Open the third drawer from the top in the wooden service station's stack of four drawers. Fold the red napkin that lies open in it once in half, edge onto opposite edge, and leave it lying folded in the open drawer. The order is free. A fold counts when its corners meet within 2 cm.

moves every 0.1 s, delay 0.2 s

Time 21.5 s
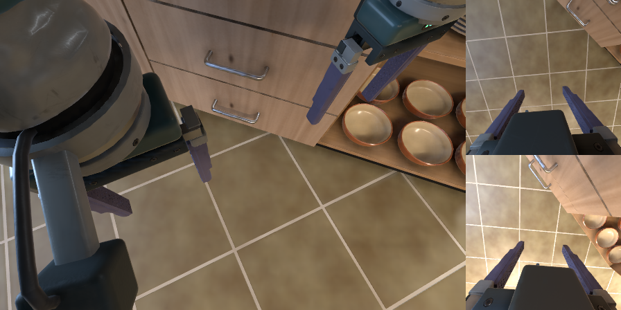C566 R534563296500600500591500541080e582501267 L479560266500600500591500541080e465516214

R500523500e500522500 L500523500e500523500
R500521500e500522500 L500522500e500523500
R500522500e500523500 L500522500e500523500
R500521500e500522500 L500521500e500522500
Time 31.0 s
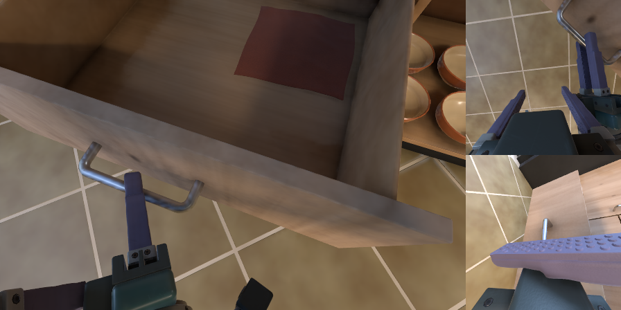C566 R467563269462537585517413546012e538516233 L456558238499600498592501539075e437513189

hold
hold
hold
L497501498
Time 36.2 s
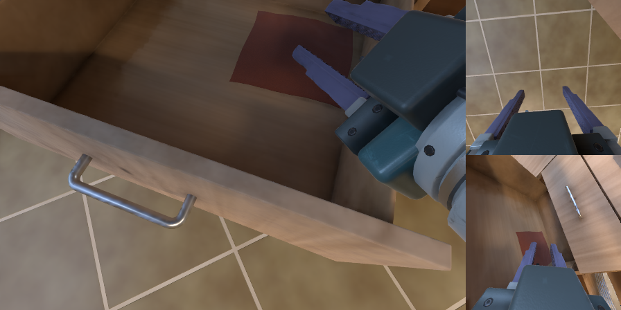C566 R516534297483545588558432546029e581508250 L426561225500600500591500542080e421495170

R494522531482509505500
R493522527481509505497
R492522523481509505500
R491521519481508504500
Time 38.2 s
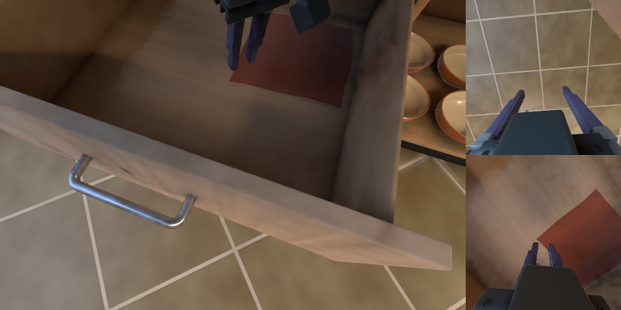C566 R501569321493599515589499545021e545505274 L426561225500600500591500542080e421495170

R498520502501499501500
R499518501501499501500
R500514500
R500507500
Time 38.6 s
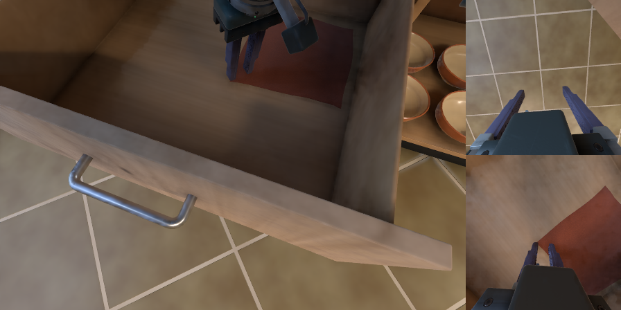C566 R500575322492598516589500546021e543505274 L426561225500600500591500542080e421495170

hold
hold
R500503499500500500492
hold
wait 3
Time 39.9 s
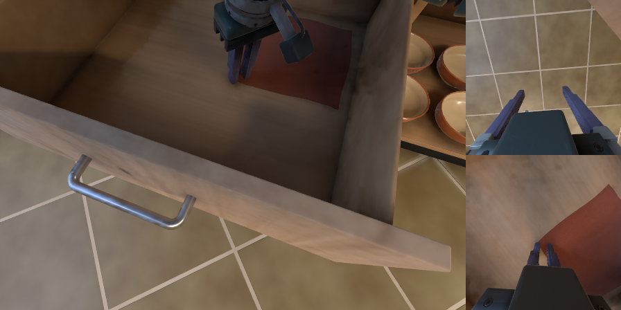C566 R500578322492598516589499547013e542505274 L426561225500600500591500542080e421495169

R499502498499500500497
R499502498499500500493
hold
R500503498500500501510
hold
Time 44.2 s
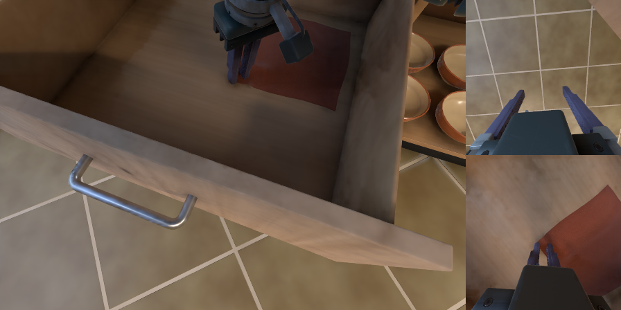C566 R500578322492598516588500547013e542505274 L426561225500600500591500542080e422495170

hold
R500503498499500500495
hold
R501503498
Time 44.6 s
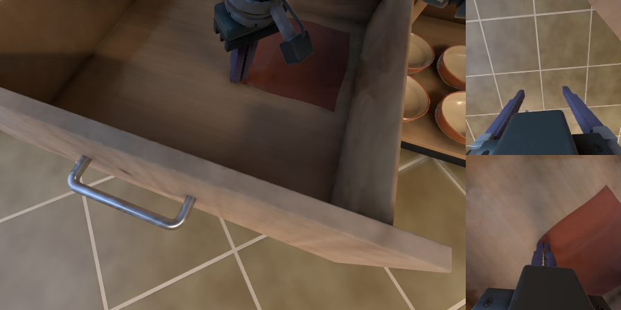C566 R500578323492598517588500547001e542505273 L426561225500600500591500542080e421495169

R500502497
R498500496
R493499494
R485498491
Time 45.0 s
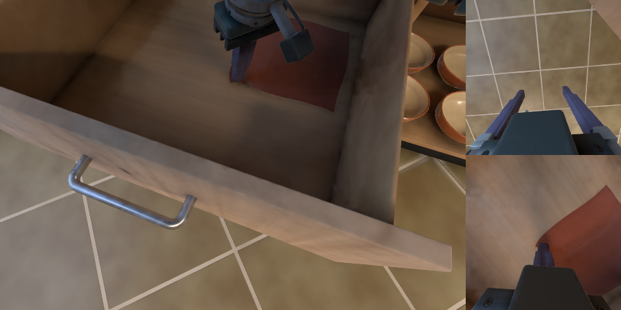C566 R500577322492598516588500547000e542505273 L426561225500600500591500542080e421495169

R478498488
R473498486
R471499485
R472500485
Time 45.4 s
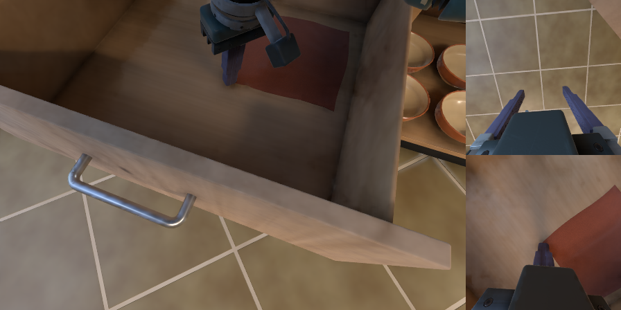C566 R493577319492598516588500547000e537505272 L426561225500600500591500542080e421495170

R474500486
R480500490
R487500493
R494500497
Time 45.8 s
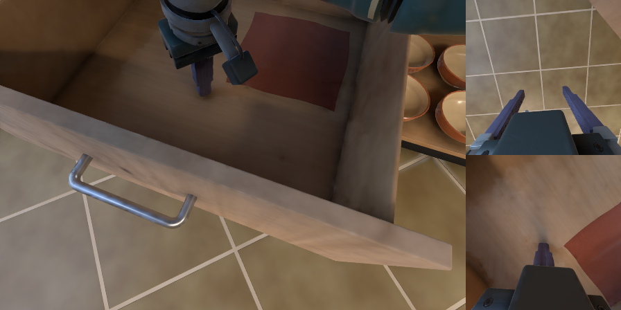C567 R482577313492598516588500547000e529503271 L426561225500600500591500542080e421495170

hold
hold
hold
R504495502500500500522
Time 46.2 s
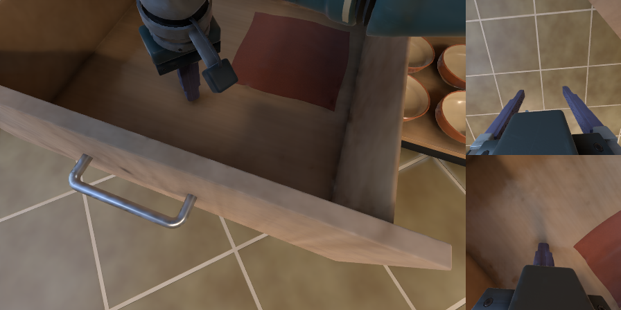C566 R480577312492598516588500547000e528503270 L426561225500600500591500542080e421495170

R509490505
R519488512498501499500
R529491518497501498500
R534495523496501498500
R534500523496501498500
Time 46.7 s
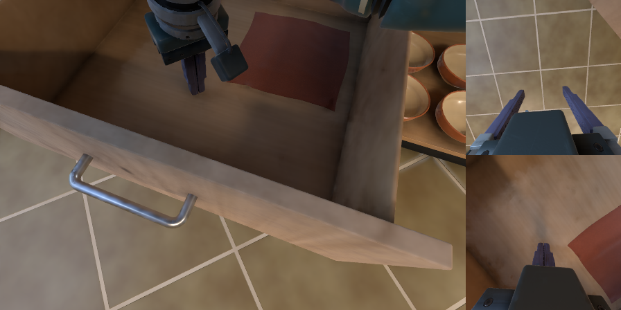C567 R485573315493599514589500546009e533504273 L426561225500600500591500542080e421495170

R525507517
R514513509
R505515503
R501513500500500499500
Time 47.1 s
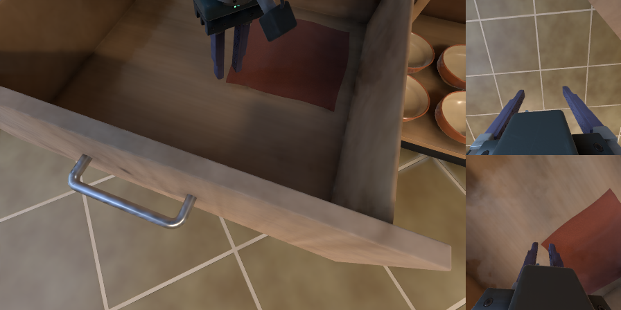C566 R496573322495599510589500545022e536502276 L426561225500600500591500542080e421495169

R500508500
R499503501500500500500
hold
hold
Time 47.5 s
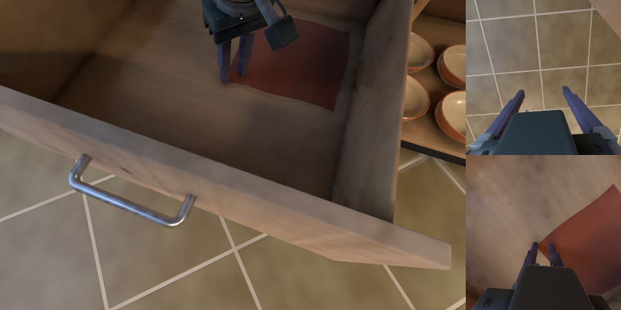C566 R497578323496599510589500545022e534500277 L426561225500600500591500542080e421495170

hold
R500503498500500500490
hold
hold
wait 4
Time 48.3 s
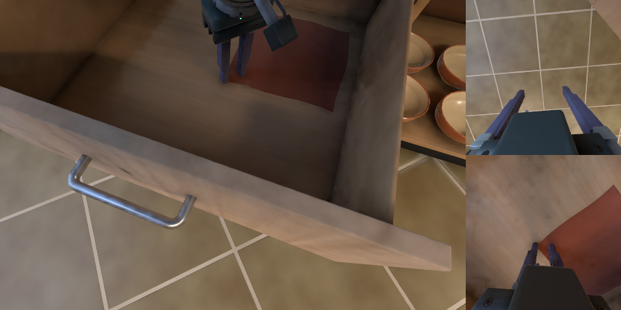C566 R497578323495599510589500545022e534500277 L426561225500600500591500542080e421495169

hold
R501503498499500500494
R501503498499500500494
hold
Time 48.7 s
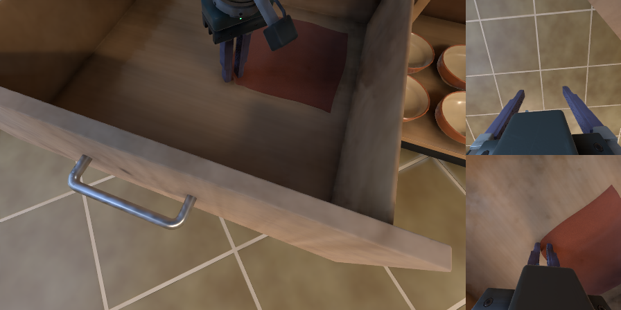C566 R497578323495599510589500545008e534500277 L426561225500600500591500542080e421495169

R500503497500500500495
hold
hold
hold
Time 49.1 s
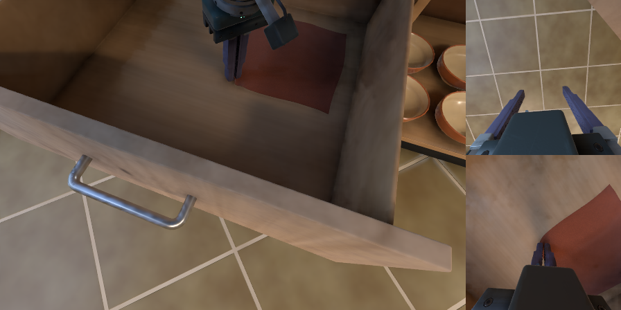C566 R497578323495599510589500545003e534500277 L426561225500600500591500542080e421495169

hold
R499502497
R496499496
R489497494501500501500
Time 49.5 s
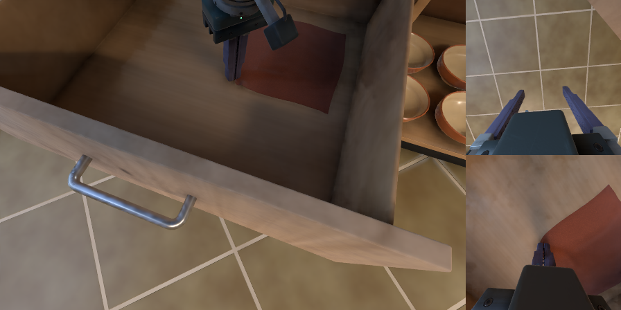C566 R497578323495599510589500545001e534500277 L426561225500600500591500542080e421495169

R482497491502500501500
R476498488502500501500
R472499486503500501500
R472499486503500502500
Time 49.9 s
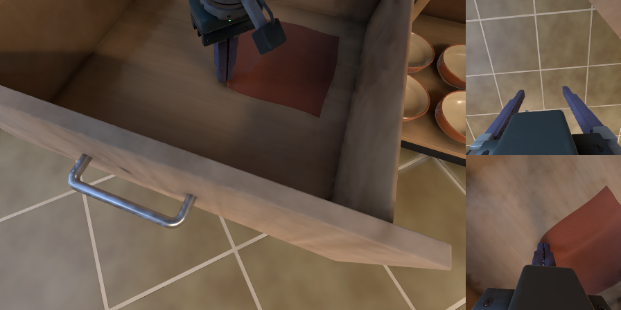C567 R492577321495599511589500545001e533501276 L426561225500600500591500542080e421495170

R473500486
R479500489502500501500
R484500493
R491500496501500501500
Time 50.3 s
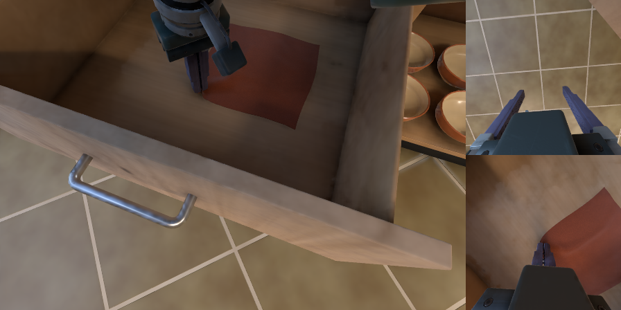C567 R481577315493599515589500545001e525500272 L426561225500600500591500542080e421495170

hold
hold
hold
hold
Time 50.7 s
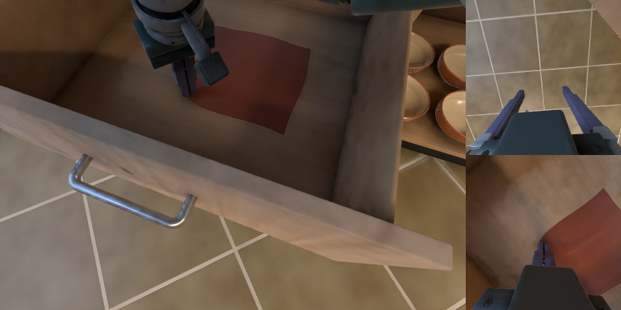C566 R478577314492598516589500545001e524500271 L426561225500600500591500542080e421495170

R502497501500503500500
R504494502500506500500
R506492503499510500500
R507492504499512500500
R509491506498515500500
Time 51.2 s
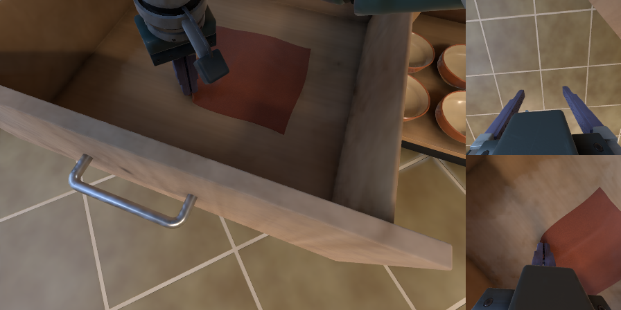C566 R479575314492598516591500542001e525501271 L426561225500600500591500542080e421495170

R511491507498517501500e507499506
R514492508498519501500
R516493508498519501500
R517496508497520501500
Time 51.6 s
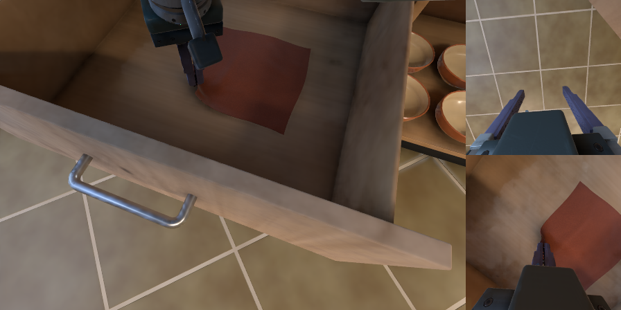C567 R483572317495599515598502520001e528501273 L426561225500600500591500542080e422495170

R519499507497519501500
R520501506498520500500
R521502504498519500500
R521502503498519501500
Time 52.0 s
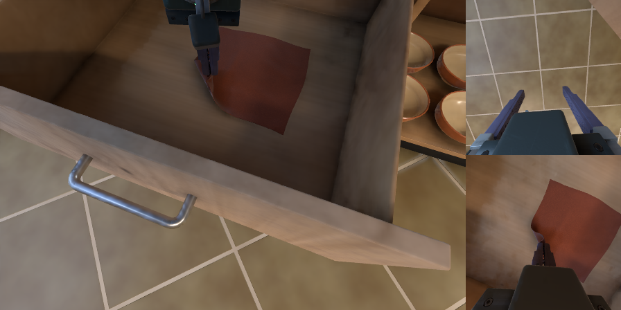C566 R490570320497599512600504493001e532502274 L426561225500600500591500542080e422495170

R522503502498519501500
R522503499498520501500
R521503497498520500500
R520502495497519500500
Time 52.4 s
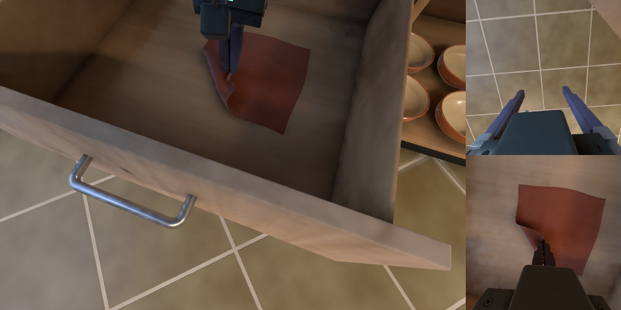C566 R499571321499599510594504467001e536504273 L426561225500600500591500542080e421495170

R519502493497519501500
R518502491498520501500
R517502488498520501500
R515501486498519500500
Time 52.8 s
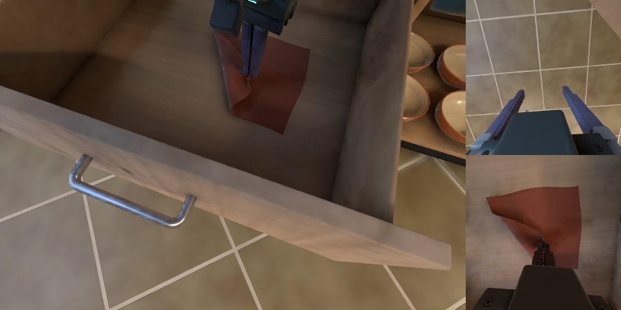C566 R506572319500600507584504446001e540506271 L426561225500600500591500542080e422495170

R513501484497519500500
R511501483497519500500
R509501483498518501500
R507501485498516501500
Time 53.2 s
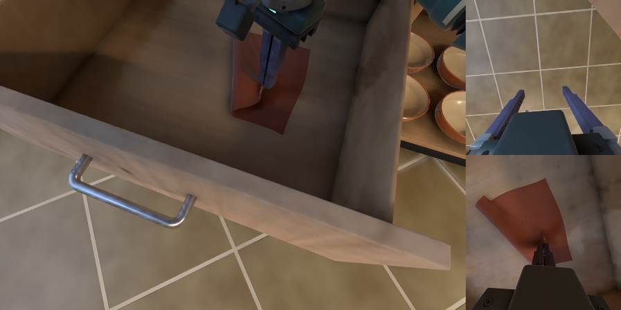C567 R512572313501600503564502423001e544511265 L426561225500600500591500542080e421495170

R505501487498513501500
R503500491498510500500
R501500493499507500500
hold
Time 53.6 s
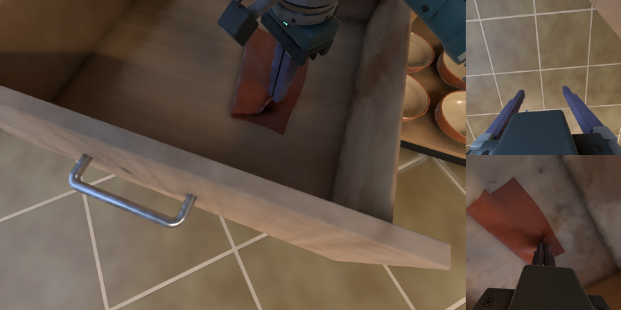C567 R515573307500600501546501411001e545513260 L426561225500600500591500542080e421495170

hold
hold
hold
R501503496
R503505492
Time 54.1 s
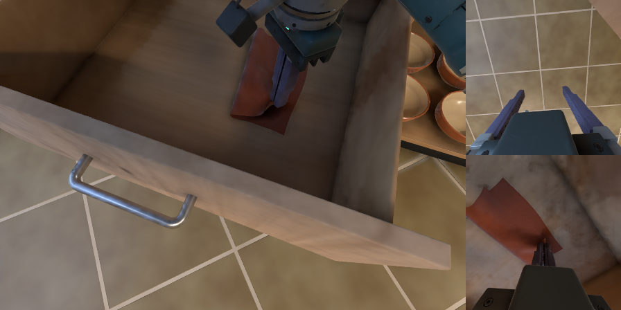C566 R515573306500600500542500409001e545514259 L426561225500600500591500542080e421495170

R504507488
R504507488e508504491
R504508488
R503507490500500500514
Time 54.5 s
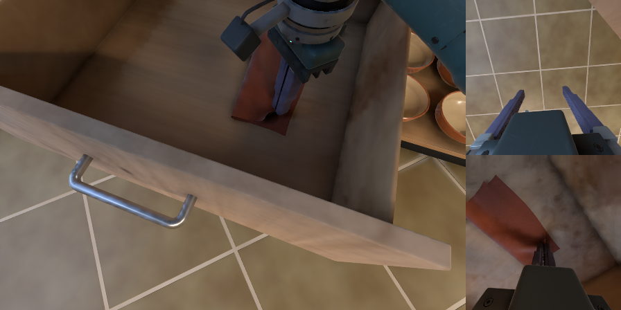C566 R516575303500600500542500409001e546515256 L426561225500600500591500542080e421495170

R501504493500500500512
hold
hold
hold
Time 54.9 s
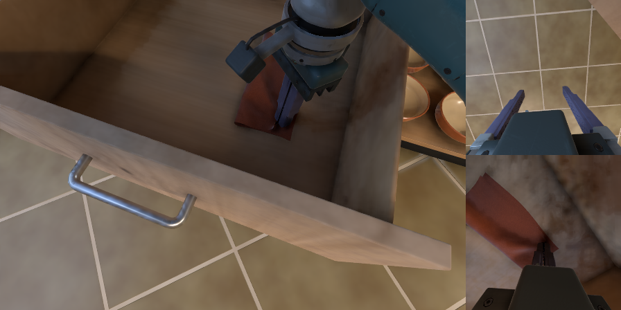C567 R517577299500600501542500409010e549516253 L426561225500600500591500542080e421495170

hold
R500499500
R500494500
R499488502
R496487510499500500500
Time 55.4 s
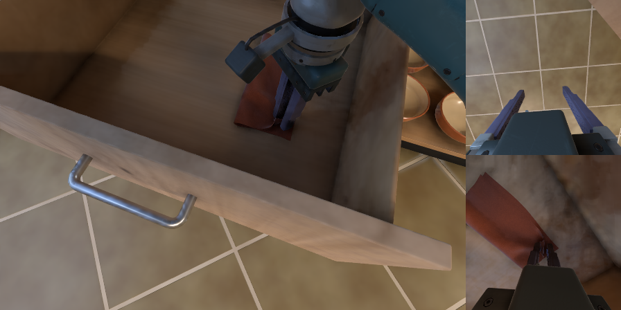C566 R517576299500600500542500409013e549516253 L426561225500600500591500542080e421495170

R492491518498500499500
R491500520
R491509517
R495515510499500500500
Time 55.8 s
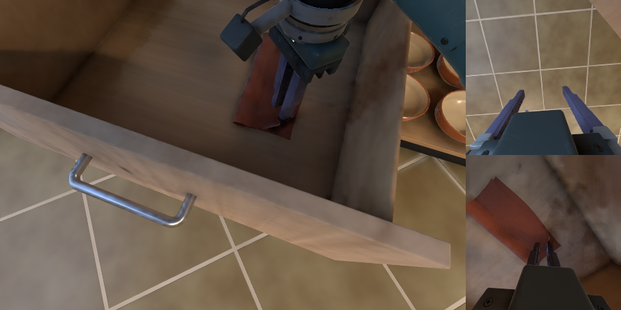C567 R515572304501600499542498409013e545514259 L426561225500600500591500542080e421495170

R499515503500500500511
R502509498
R502504495500500500522
R503501494500500500500
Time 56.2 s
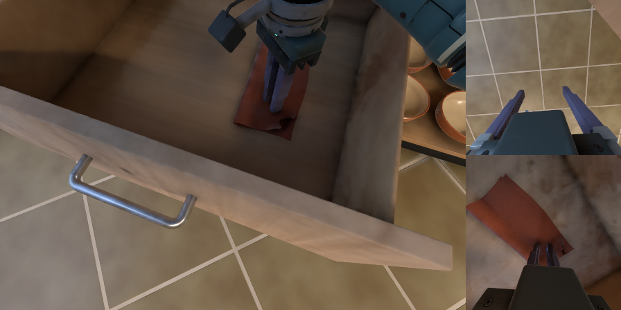C566 R514577307501600498542498409013e543512262 L426561225500600500591500542080e421495170

R503500493500500500533
R504500492
R504501492500500500540
R503500494500500500540
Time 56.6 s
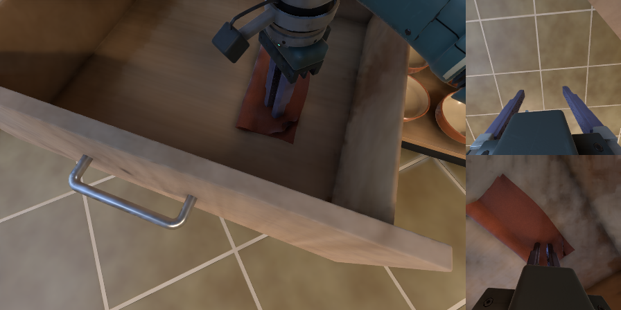C566 R514578305501600498542498409013e544513260 L426561225500600500591500542080e422495169

R503500495500500500540
R502500497500500500534
R501499498
R500495499
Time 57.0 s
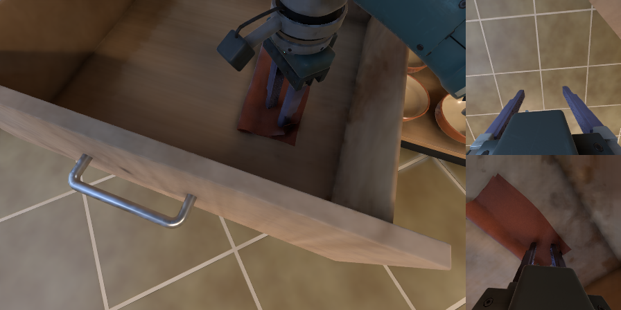C566 R516578303501600498542498409037e546515257 L426561225500600500591500542080e421495170

R500488500
R500475501501500501500
R500466501504500502500
R500460500509500505500e512503491
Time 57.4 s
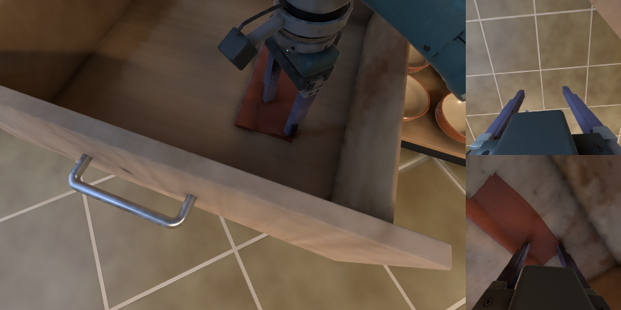C566 R516574302501600498542498409058e546515257 L426561225500600500591500542080e421495170

R500459499513500507500
R500458498515500508500
R500459499515500508500
R500461500514500508500
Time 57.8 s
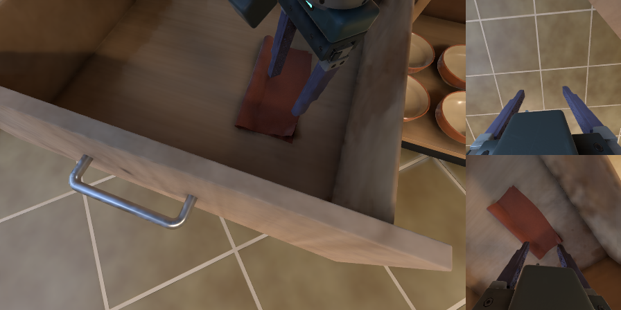C566 R516561302495599510542511410058e550516253 L426561225500600500591500542080e421495170

R500465501512500507500
R500474500509500505500
R500483500506500503500
R500492500
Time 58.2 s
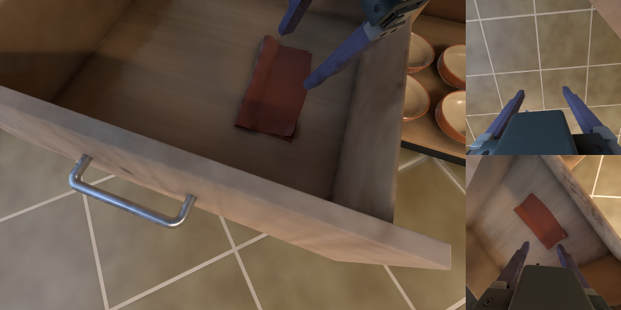C566 R516544302483594530539534415058e555517247 L426561225500600500591500542080e421495170

hold
hold
hold
hold
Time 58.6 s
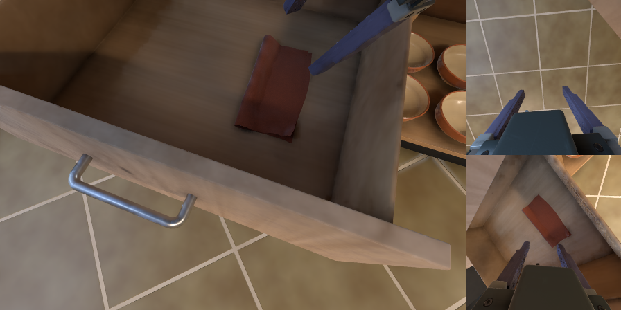C567 R516541302482592534539538416058e555517246 L426561225500600500591500542080e421495170

hold
hold
hold
hold
